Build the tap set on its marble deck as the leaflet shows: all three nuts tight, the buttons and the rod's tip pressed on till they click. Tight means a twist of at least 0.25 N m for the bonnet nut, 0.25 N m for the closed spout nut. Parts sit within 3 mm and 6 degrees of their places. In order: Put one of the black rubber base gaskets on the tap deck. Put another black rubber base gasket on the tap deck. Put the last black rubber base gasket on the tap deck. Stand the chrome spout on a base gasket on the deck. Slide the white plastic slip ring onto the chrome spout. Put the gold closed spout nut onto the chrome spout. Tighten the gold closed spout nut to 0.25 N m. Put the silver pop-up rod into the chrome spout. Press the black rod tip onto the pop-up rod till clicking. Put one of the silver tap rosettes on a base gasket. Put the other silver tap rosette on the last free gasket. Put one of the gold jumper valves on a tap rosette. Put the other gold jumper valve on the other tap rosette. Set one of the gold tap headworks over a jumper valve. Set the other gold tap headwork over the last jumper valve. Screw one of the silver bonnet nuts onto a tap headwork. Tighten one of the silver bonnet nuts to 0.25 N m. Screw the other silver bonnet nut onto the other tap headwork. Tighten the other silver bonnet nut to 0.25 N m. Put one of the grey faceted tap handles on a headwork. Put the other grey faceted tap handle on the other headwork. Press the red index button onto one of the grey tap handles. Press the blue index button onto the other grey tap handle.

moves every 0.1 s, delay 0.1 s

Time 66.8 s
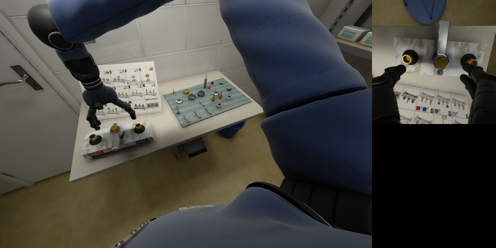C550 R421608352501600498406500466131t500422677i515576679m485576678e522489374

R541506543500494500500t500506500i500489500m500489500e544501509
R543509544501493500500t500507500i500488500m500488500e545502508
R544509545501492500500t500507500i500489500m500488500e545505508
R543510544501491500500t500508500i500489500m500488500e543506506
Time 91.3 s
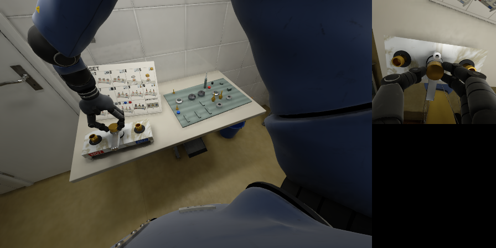C550 R416614346500600500595500531031t500473676i515527678m485526678e506463350

R501498500500552500500e507517517
R501497499500552499500
R501497499500551499500
R501497499500552499500e506518516
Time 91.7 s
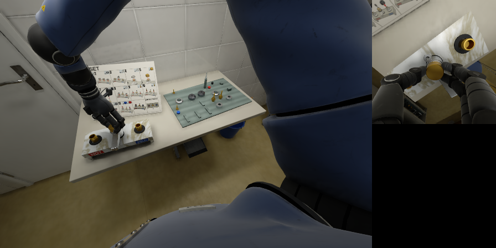C550 R416614346500600500591500458031t500473677i515527678m485526678e509470357

R502497499500551499500
R502497499500552499500e505517514
R502497499500551499500
R502497498500552499500e505516512
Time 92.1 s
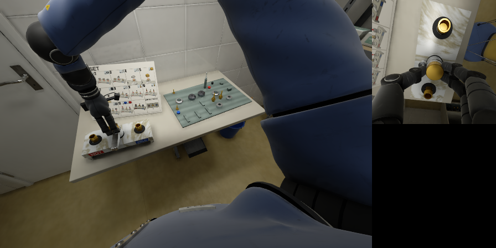C550 R416614346500600500538500407031t500473677i515527678m485526678e512477363

R502497498500552500500
R502497498500551500500e505517512
R502497497499551499500
R501497497499551499500e503517510
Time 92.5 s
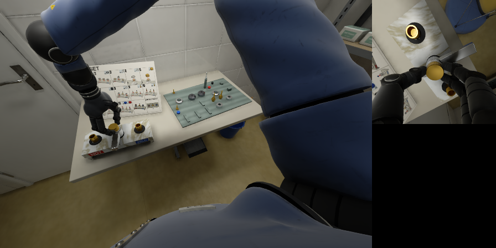C550 R417614346499600501464500407031t500473676i515527678m485526678e514484369

R501497497499552500500
R501497497500551500500e503516509
R500497497500551499500
R500497497499551499500e500515507
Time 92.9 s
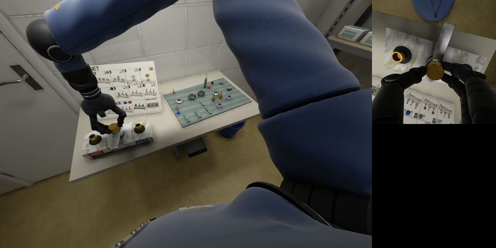C550 R417614346499600500410500456031t500474676i515527678m485527679e516491373

R499497497499551500500
R499497497500551500500
R499497497500551500500e500514506
R499497498500542500500
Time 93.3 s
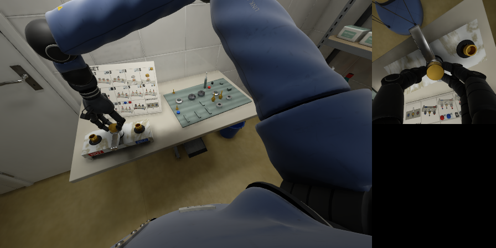C550 R417614346500600500404500528031t500474676i515527678m485527679e516498376

R499497498500523500500
hold
Rt500515494i500488496m500486495
Rt500515495
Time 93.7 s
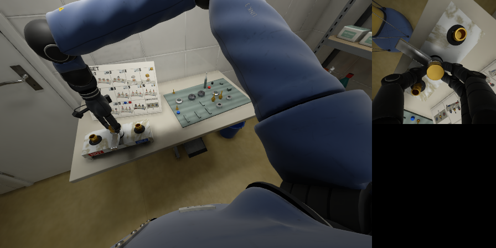C550 R417614345500600500422500562031t500474676i515527678m485527679e516501377

Rt500514495i500489497m500487496
hold
R499495498
hold
Rt500516494i500488496m500486495
Rt500518494i500486496m500484495
Rt500520493i500484495m500483494
R499499499m500482494
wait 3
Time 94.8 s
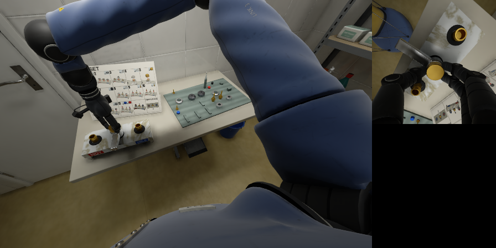C550 R417614345500600500421500562031t500474676i515527678m485527679e516501377

hold
R499499499
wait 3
R499497498500501500500t500512496i500491497m500489497e500495498
R499495498500498500500t500502500i500498500m500498500e499489495
R499495498500481500500t500499500i500501500m500501500e499486494
R500495499500461500500t500498500i500503500m500502500e501485494
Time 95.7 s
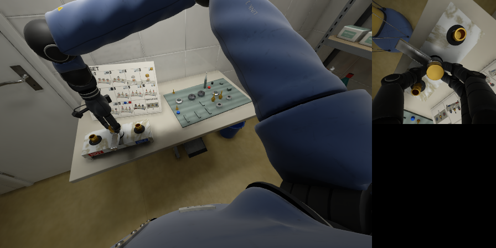C550 R417614345500600500421500562032t500473677i515527678m485527679e515499376

R500497499500451500500t500497499i500504499m500503499e500485493
R500499499501449500500t500495499i500505499m500505499
R499499500501450500500i500503500
R499500500500449500500t500497500m500503500e498486493
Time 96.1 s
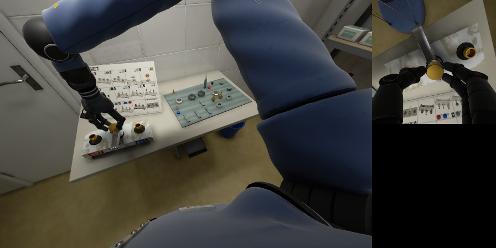C550 R417613346500600500400500504039t500469676i515531678m485531678e515492373

R500499500500449500500
R499499499500449500500m500499500e498484491
R499499499500450501500
R499499500500449500500e497484490
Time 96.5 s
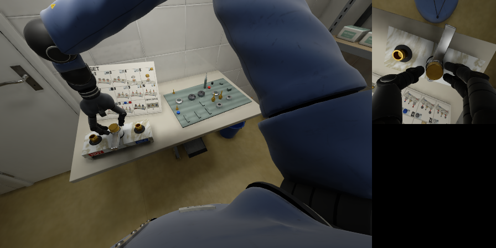C550 R417613346500600500424500435044t500466676i515533678m485533678e514485370

R499499500500449500500
R498499499501449500500e495484489
R498499499500450501500
R499498499500450501500e495484487
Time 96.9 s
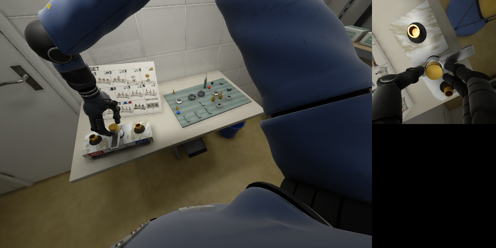C550 R416614346500600500488500401044t500466676i515533678m485533678e512479365

R499499499500450501500
R499499498501449500500
R499499498501449500500e492485485
R498499498500448501500
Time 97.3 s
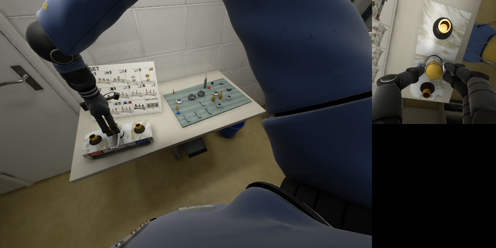C550 R416613346500600500557500418044t500466676i515533678m485533678e510472359

R499499499500448501500e493484484
R499499498500447500500
R499499498500446500500
R499499498500447501500e492486483
